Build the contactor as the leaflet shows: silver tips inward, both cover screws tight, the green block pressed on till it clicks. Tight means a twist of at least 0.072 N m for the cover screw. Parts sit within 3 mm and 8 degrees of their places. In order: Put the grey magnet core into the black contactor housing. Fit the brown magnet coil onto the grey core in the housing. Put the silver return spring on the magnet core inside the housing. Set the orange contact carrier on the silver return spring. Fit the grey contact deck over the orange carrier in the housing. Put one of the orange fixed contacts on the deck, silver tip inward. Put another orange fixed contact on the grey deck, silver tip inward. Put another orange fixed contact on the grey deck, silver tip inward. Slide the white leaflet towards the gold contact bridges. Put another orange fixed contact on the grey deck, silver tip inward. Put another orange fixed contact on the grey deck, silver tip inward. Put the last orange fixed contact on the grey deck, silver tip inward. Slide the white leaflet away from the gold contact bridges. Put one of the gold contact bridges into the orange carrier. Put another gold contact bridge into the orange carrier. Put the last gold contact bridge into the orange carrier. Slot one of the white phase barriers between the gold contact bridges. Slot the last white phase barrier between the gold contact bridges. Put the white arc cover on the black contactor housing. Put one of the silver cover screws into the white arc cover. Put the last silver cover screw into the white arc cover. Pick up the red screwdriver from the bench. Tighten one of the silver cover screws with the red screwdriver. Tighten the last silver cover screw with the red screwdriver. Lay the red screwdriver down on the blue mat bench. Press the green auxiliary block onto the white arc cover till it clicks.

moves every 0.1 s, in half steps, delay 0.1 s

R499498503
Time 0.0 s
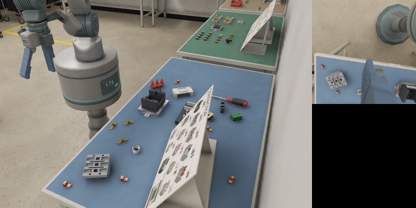C535 R400607461500600501554499584090e406498544

R515494505
R539490508
R571486514
R598482520
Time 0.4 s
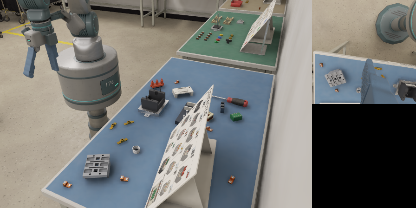C535 R405606461500600501554499584090e407498545

R617480523
R624478523499500498500
R624478523
R625478522
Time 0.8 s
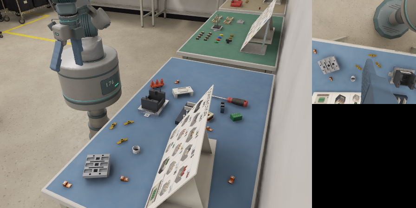C535 R425603465499600501554500584090e411497548

R625478522
R627480521
R625478522
R626478524
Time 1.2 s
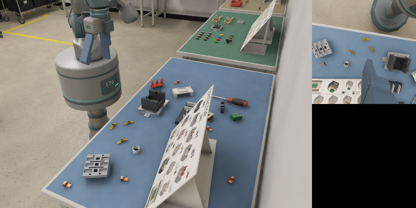C535 R454599469499600500554500584090e417497548

R626478524
R628478523
R627478521
R625478522
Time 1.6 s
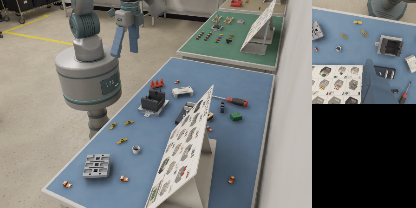C535 R479595473499600500554500584090e425499545

R625480522
R625478522500500496500
R625478522
R625478522
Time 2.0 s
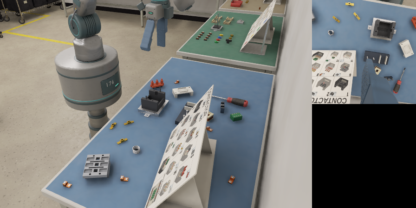C535 R505591477499600500554500584090e437503541

R623480521
R617482520
R596484517
R572486513
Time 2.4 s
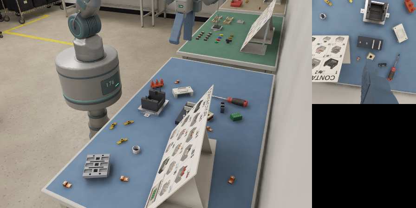C535 R530587481499600500554500584090e451511537

R540490507
R517494504
hold
hold
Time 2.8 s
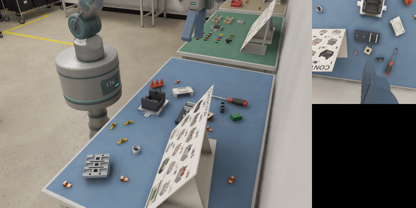C535 R538586482500600500554500584090e459515535

hold
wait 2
R497496502
hold
hold
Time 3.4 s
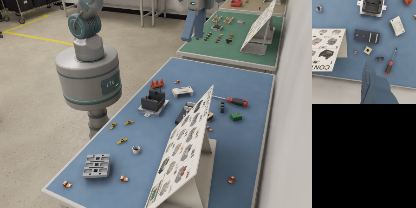C535 R537586482500600500554500584090e458515535

R497498502
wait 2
E510508
E535528
E570556
E601581
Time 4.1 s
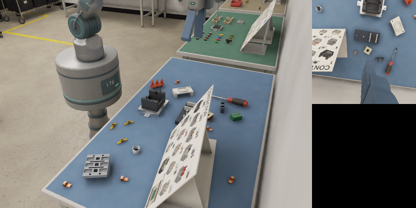C535 R537586482500600500554500584090e458515535

E619595
E617594
E595576
E560548
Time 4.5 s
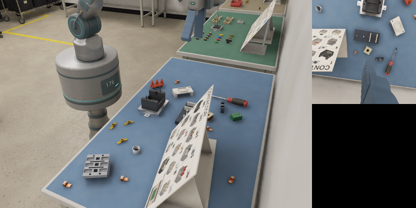C535 R537586482500600500554500584090e458515535

hold
hold
hold
hold
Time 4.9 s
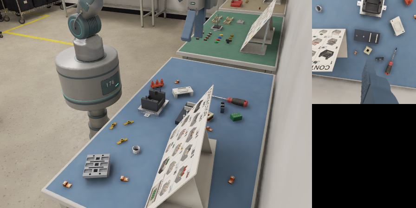C535 R537586482500600500554500584090e458515535

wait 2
R508518505500508500460
R520542509500518500460
R534574515500530500460
R545590521500538500460
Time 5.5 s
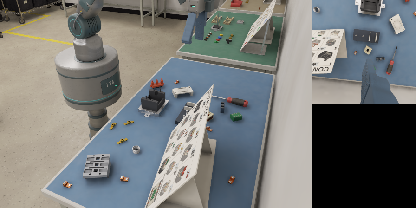C535 R539590482500600500559500581079e460516535

R550602523500544500475
R552606522499546499500
R551608524500546497500
R552608524500546497500
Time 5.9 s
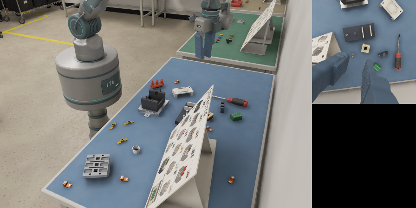C535 R549610486499600500580501560028e469524533

R552608523501546498500
R552608522501544498500
R552608522499544497500
R554606522499546497500
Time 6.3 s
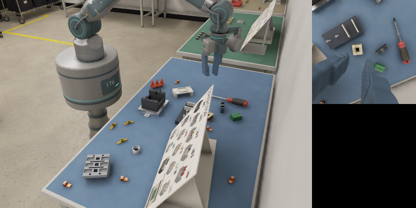C535 R560633491499600501595501532028e481536532

R552608523499546498500
R551608522500546498500
R551604520500544498500
R546594518500540498500
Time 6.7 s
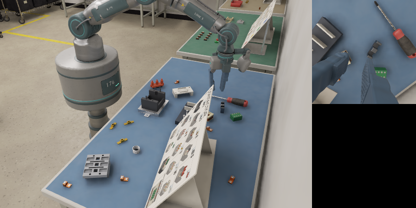C535 R571655495499600500600501500028e492553532

R531576513500528496500
R517554507499516496500
R505524503
R500506502
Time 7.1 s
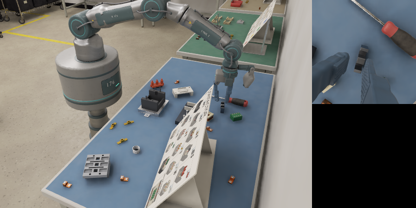C535 R578671498499600500598501479028e498568532

hold
R498496500500500500500
hold
hold
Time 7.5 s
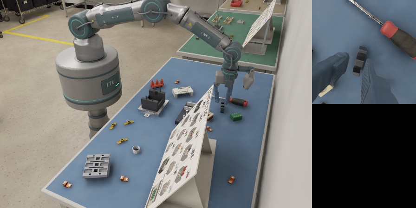C535 R579673498500600500598500478028e498569532

R496498499
hold
hold
R496496499
hold
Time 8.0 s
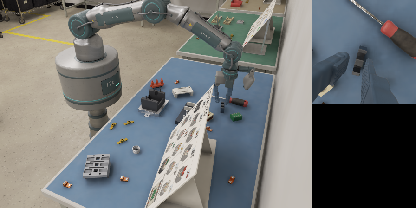C535 R579673498500600500598501478028e499569532

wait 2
R494502499
R494506499500500498500
R494518499
R496526499
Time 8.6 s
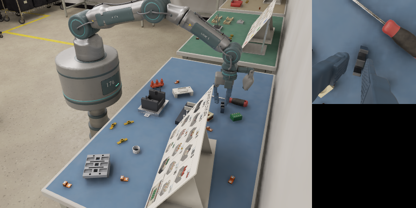C535 R578674498500600500598500478028e498569532

R498530498
R494534501
R498518500
R496502501
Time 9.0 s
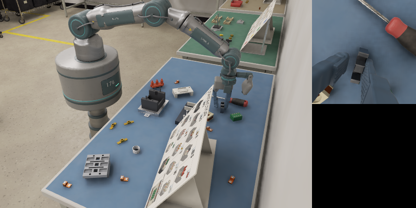C535 R578681498500600500598500478028e499573531

hold
R496496501500500500472
hold
hold
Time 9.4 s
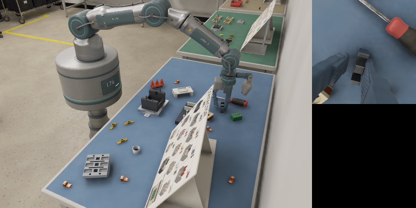C535 R578681498500600500598500478025e499573531

hold
hold
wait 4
R498496502
hold
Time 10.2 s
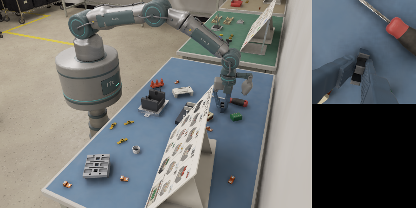C535 R578681498500600500598500478015e499573531

hold
hold
R482480500500502500500
R462462503
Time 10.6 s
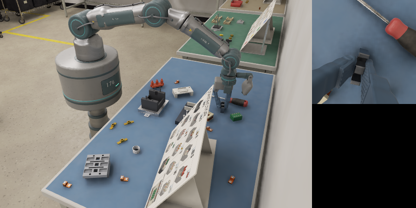C535 R579681498500600500598500478015e499573531

R430450506500506498500
R399452510500508498500
R381454509500508500500
R376452510501508502500
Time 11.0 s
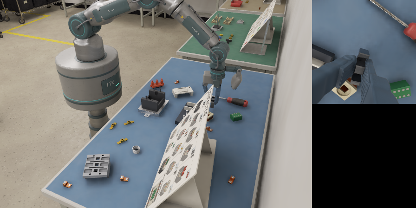C535 R563672499502600499596498473015e493555532

R379454511501510502500
R378454511501510502500
R377454510501508502500
R377454510501508502500
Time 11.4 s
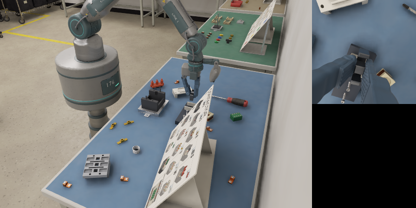C535 R539663502502600499595498467015e479533533

R377454512501510502500
R376454511501510502500
R378454511500508500500
R381460510501508502500
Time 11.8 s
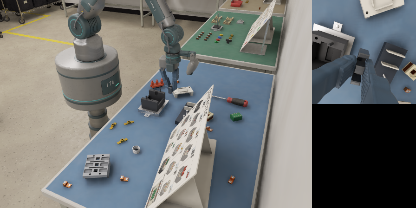C535 R514655504503600499592497461015e463518536

R397492509501508502500
R424530505501506502500
R457552502
R485550501
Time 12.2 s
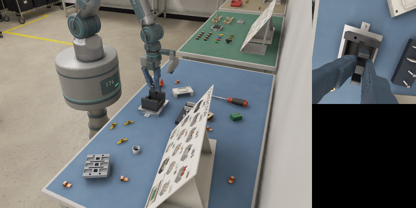C535 R495656506503600499590497457015e452510538

R496528502
R499508503
hold
hold
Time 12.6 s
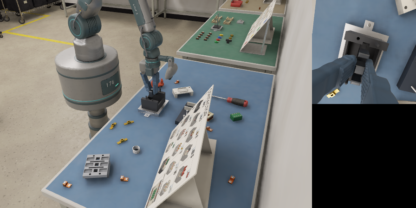C535 R494661506502600499590498457015e455514534

hold
hold
hold
R501498502
hold
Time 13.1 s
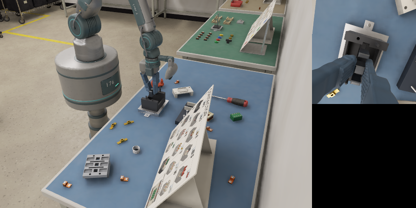C535 R494661506502600499590498457015e455514534

hold
R498498501
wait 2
R498512501
R498530501
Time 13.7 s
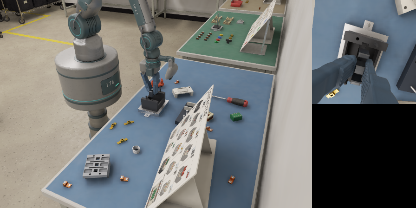C535 R495661506502600499590498457015e456514534

R498548501
R497552499501500502500
R497546499
R498534501
